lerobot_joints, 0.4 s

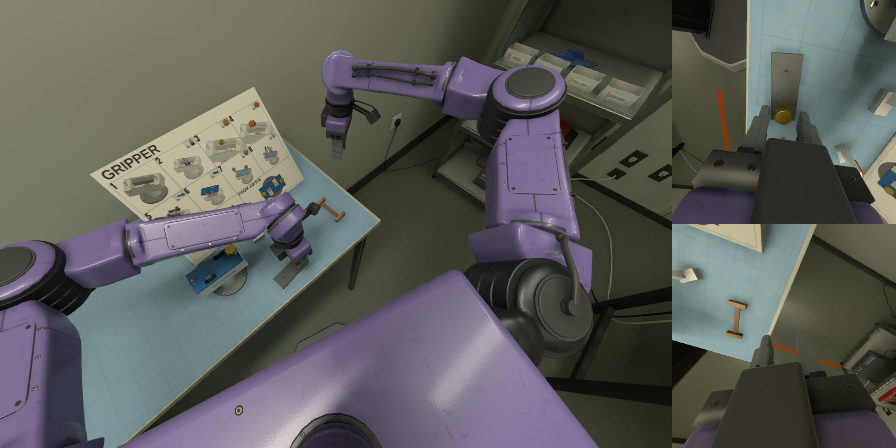R joints 109 44 64 81 -45 -96 12, 583 -270 146, 0 0 -100, 77 -64 0, 34. L joints 88 14 77 106 57 92 -8, 368 -39 41, 0 0 -100, 96 29 0, 40. Torso joints 730. Camera 111 -29 627, 45 -22 -87, -44 -90 0
{"right_j1.pos": 108.7, "right_j2.pos": 43.7, "right_j3.pos": 64.4, "right_j4.pos": 81.2, "right_j5.pos": -45.5, "right_j6.pos": -96.2, "right_j7.pos": 12.0, "right_grip.pos": 37, "left_j1.pos": 88.1, "left_j2.pos": 13.8, "left_j3.pos": 76.6, "left_j4.pos": 106.3, "left_j5.pos": 56.8, "left_j6.pos": 92.5, "left_j7.pos": -7.6, "left_grip.pos": 43, "t1.pos": 729.8}

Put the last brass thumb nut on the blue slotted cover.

{"right_j1.pos": 108.7, "right_j2.pos": 43.7, "right_j3.pos": 64.4, "right_j4.pos": 81.2, "right_j5.pos": -45.5, "right_j6.pos": -96.2, "right_j7.pos": 12.0, "right_grip.pos": 37, "left_j1.pos": 87.7, "left_j2.pos": 13.8, "left_j3.pos": 76.3, "left_j4.pos": 106.2, "left_j5.pos": 56.4, "left_j6.pos": 92.0, "left_j7.pos": -7.2, "left_grip.pos": 43, "t1.pos": 729.8}
